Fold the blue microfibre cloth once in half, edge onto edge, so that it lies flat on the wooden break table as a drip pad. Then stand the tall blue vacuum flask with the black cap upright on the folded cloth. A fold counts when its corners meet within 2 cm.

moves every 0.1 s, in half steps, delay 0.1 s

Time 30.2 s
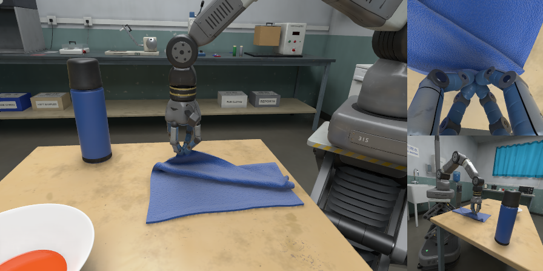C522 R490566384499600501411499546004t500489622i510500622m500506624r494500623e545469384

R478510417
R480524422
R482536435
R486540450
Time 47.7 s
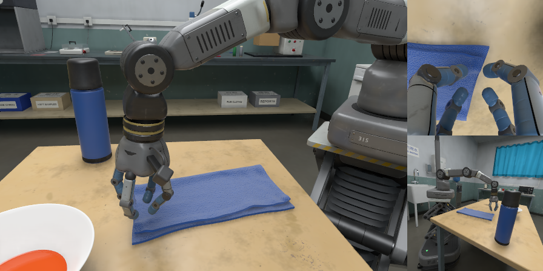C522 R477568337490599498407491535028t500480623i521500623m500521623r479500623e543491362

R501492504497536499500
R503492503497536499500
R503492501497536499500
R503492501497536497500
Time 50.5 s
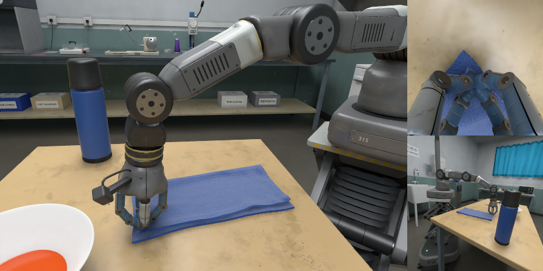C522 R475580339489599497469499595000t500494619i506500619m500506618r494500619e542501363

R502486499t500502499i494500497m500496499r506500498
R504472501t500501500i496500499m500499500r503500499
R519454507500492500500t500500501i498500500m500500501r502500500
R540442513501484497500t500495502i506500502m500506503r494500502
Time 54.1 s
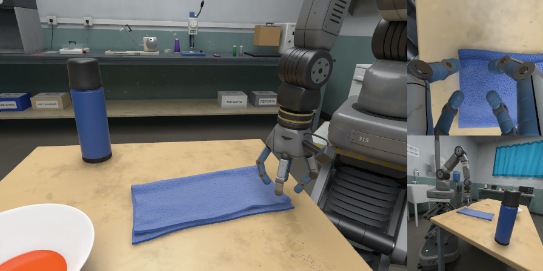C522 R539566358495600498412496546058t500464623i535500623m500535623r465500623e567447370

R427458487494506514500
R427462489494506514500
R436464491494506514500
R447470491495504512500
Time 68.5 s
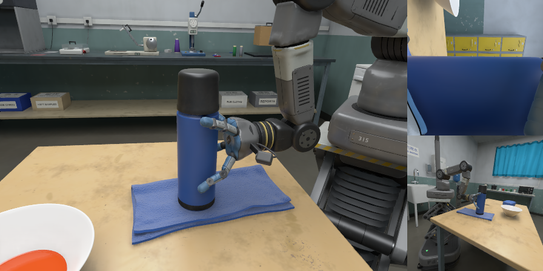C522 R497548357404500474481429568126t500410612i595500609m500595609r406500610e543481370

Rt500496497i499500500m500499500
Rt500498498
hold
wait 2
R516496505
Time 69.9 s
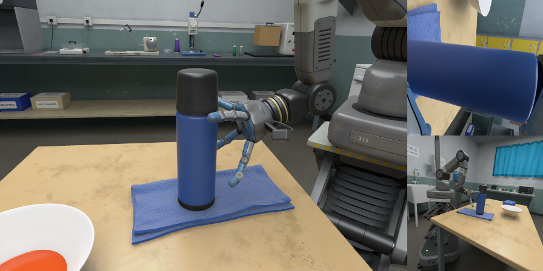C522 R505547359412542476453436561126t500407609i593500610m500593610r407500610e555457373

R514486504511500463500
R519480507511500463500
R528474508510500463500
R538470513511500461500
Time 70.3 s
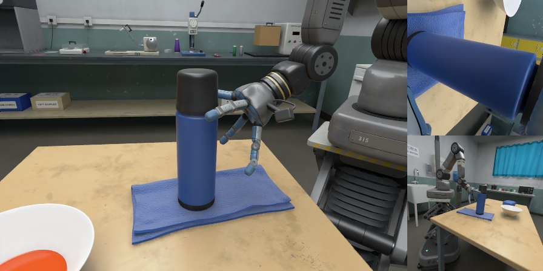C522 R509544360425562479439445556126t500407609i593500610m500593610r407500610e571443377

R547466515511500461500
R555462516511500461500
R564460518510500463500
R569462520510500465500
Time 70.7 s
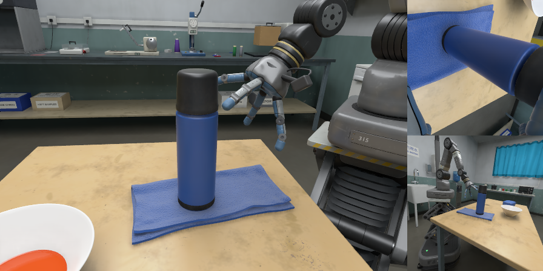C522 R523535364447584486424461552126t500407609i593500610m500593610r407500610e591434383

R567466521509500468500
R556472518506500473500
R542480512506500479500
R523490507505500488500
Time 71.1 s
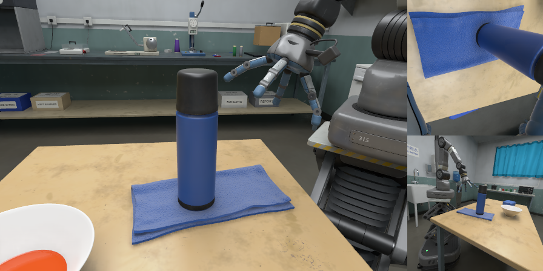C522 R535530367462592490418472551126t500407609i593500610m500593610r407500610e604432386

hold
hold
R498498501
hold
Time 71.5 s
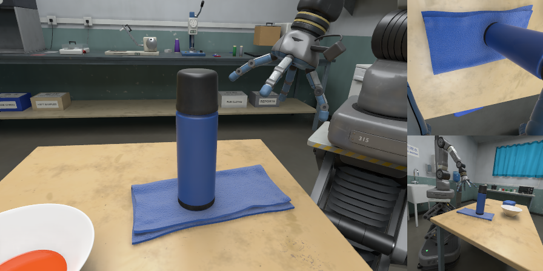C522 R535530367464593490418473551126t500407609i593500610m500593610r407500610e605432386

hold
hold
hold
hold
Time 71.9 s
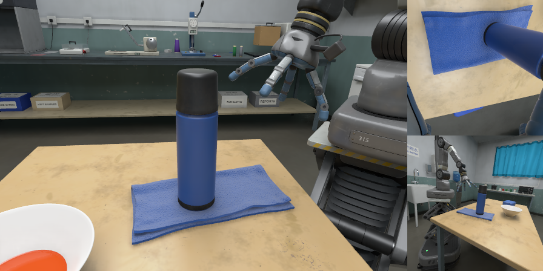C522 R535530367463593490418473550126t500407609i593500610m500593610r407500610e605432386

hold
hold
hold
hold
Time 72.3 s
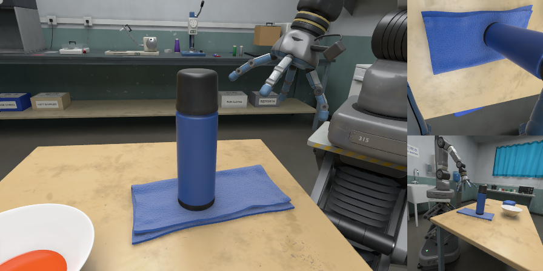C522 R535530367463593490418473550126t500407609i593500610m500593610r407500610e605432386

done
